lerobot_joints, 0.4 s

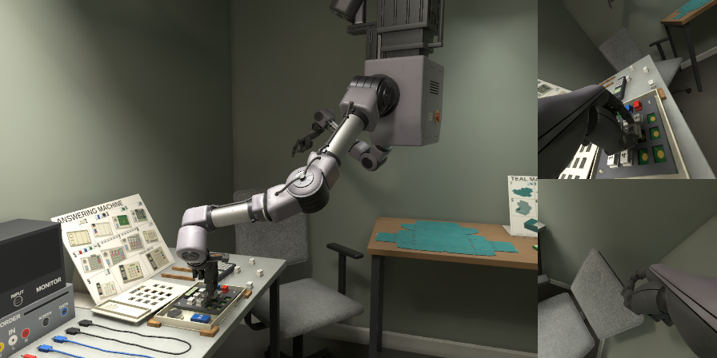R joints 34 28 99 28 -94 4, 592 -424 369, 0 0 -100, 100 0 0, 0, tips 33 78 94, 26 110 121, 5 40 64, -11 37 59, -27 36 54. L joints 7 45 62 93 -74 -90, 393 500 59, 4 -15 -99, -53 84 -15, 6, tips 14 -32 125, 22 -61 126, 5 -45 66, -12 -41 59, -27 -38 54. Torso joints 730. Base. Camera -374 1344 543, 55 -82 -14, -83 -56 -1
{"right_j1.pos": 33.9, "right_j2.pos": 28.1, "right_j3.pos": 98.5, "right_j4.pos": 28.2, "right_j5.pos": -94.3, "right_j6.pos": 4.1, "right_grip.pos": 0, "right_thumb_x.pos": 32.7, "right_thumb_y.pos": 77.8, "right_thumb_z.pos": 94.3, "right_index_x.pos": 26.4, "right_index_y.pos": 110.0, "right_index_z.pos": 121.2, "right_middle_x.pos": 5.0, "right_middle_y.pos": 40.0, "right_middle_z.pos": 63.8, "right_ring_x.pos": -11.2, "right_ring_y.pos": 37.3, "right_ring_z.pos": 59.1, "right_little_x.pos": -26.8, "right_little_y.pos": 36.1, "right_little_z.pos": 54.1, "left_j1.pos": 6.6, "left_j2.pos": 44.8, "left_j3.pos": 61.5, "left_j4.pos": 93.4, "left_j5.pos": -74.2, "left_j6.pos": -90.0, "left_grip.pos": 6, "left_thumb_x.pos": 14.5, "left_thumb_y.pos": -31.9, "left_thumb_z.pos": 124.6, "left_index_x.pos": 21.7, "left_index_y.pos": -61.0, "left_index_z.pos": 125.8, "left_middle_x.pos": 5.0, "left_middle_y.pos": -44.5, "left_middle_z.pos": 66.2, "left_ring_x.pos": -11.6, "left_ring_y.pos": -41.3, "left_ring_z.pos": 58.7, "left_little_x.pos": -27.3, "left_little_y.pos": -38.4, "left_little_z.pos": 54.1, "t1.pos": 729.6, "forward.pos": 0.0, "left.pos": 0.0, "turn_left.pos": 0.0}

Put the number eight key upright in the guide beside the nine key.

{"right_j1.pos": 33.9, "right_j2.pos": 28.1, "right_j3.pos": 98.5, "right_j4.pos": 28.2, "right_j5.pos": -94.3, "right_j6.pos": 4.1, "right_grip.pos": 0, "right_thumb_x.pos": 32.6, "right_thumb_y.pos": 77.8, "right_thumb_z.pos": 94.3, "right_index_x.pos": 26.7, "right_index_y.pos": 110.0, "right_index_z.pos": 121.2, "right_middle_x.pos": 5.0, "right_middle_y.pos": 40.0, "right_middle_z.pos": 63.7, "right_ring_x.pos": -11.0, "right_ring_y.pos": 37.4, "right_ring_z.pos": 59.0, "right_little_x.pos": -26.6, "right_little_y.pos": 36.2, "right_little_z.pos": 54.0, "left_j1.pos": 7.8, "left_j2.pos": 43.5, "left_j3.pos": 59.2, "left_j4.pos": 91.8, "left_j5.pos": -74.3, "left_j6.pos": -91.4, "left_grip.pos": 0, "left_thumb_x.pos": 15.4, "left_thumb_y.pos": -38.0, "left_thumb_z.pos": 122.8, "left_index_x.pos": 21.2, "left_index_y.pos": -55.2, "left_index_z.pos": 124.1, "left_middle_x.pos": 5.0, "left_middle_y.pos": -44.6, "left_middle_z.pos": 66.1, "left_ring_x.pos": -11.4, "left_ring_y.pos": -41.2, "left_ring_z.pos": 59.3, "left_little_x.pos": -27.1, "left_little_y.pos": -38.5, "left_little_z.pos": 54.0, "t1.pos": 729.6, "forward.pos": -0.2, "left.pos": -0.1, "turn_left.pos": 0.0}
